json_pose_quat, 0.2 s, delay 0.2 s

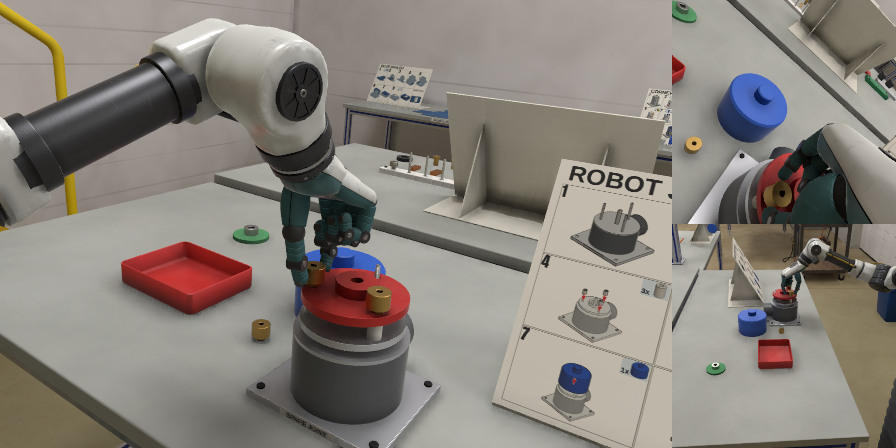R 496 -583 154, 0 -1 -100, 100 9 0, 17, tips 16 24 124, 15 69 125, 7 42 71, -10 41 61, -22 40 55. Base. Camera 79 -900 387, 77 54 -33, 60 -80 8
{"arm": {"position": [0.496, -0.583, 0.154], "rotation": [0.002, 0.673, 0.739, -0.003], "gripper": 0.017, "thumb": [0.016, 0.024, 0.124], "index": [0.015, 0.069, 0.125], "middle": [0.007, 0.042, 0.071], "ring": [-0.010, 0.041, 0.061], "little": [-0.022, 0.040, 0.055]}, "base": [0.000, 0.000, 0.000]}

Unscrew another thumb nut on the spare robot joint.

{"arm": {"position": [0.496, -0.581, 0.154], "rotation": [0.002, 0.789, 0.614, 0.001], "index": [0.015, 0.070, 0.126], "middle": [0.007, 0.043, 0.074], "ring": [-0.010, 0.040, 0.065], "little": [-0.021, 0.039, 0.059]}}
